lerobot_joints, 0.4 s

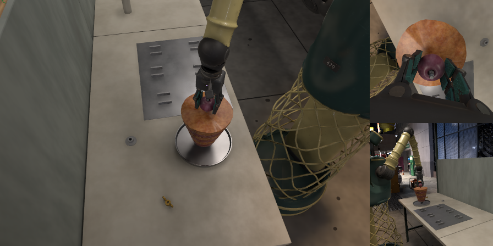R joints 148 3 13 125 -23 -26 -8, 592 -133 273, 0 0 -100, 62 -79 0, 53. Torso joints 713. Base. Camera 939 329 966, -28 -50 -82, -87 49 0
{"j1.pos": 147.7, "j2.pos": 3.1, "j3.pos": 13.3, "j4.pos": 124.8, "j5.pos": -22.6, "j6.pos": -25.8, "j7.pos": -7.9, "grip.pos": 47, "t1.pos": 713.5, "forward.pos": 0.0, "left.pos": 0.0, "turn_left.pos": 0.0}

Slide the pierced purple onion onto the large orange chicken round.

{"j1.pos": 145.7, "j2.pos": 2.2, "j3.pos": 12.8, "j4.pos": 124.9, "j5.pos": -22.9, "j6.pos": -23.3, "j7.pos": -7.6, "grip.pos": 36, "t1.pos": 713.5, "forward.pos": 0.0, "left.pos": 0.0, "turn_left.pos": 0.0}
